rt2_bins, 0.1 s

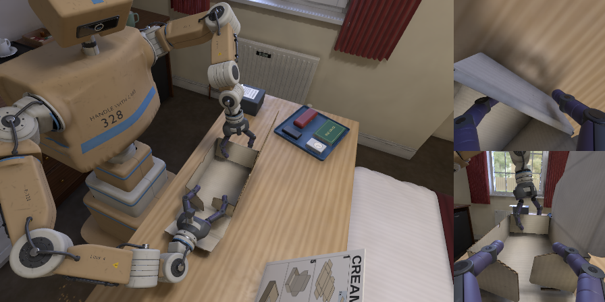R 467 -100 78, -4 100 -5, 100 4 1, 72, tips 0 -46 146, 0 42 147. L 467 136 47, 21 2 -98, 72 67 17, 73, tips 0 41 146, 0 -49 146. Base. Camera 644 -485 736, -23 64 -73, 91 41 7

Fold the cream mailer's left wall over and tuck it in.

0 128 128 128 128 128 128 91 128 128 128 128 128 128 128 128 130 131 118 119 144 128 128 128 128 129 128 128 128 128
